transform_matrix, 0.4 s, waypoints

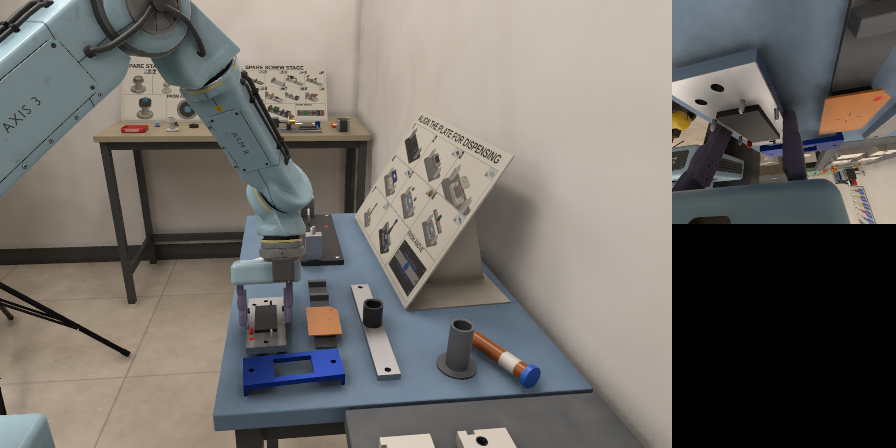R 368 -376 23, -34 -1 -94, 4 -100 0, 57. Camera -252 -386 436, 92 -10 -39, -10 -99 2
matrix: 0.939 0.038 -0.343 0.368 0.035 -0.999 -0.015 -0.376 -0.343 0.002 -0.939 0.023; gripper: 0.057

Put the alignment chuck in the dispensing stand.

matrix: 0.859 0.406 -0.311 0.417 0.380 -0.914 -0.141 -0.386 -0.342 0.003 -0.940 0.087; gripper: 0.048
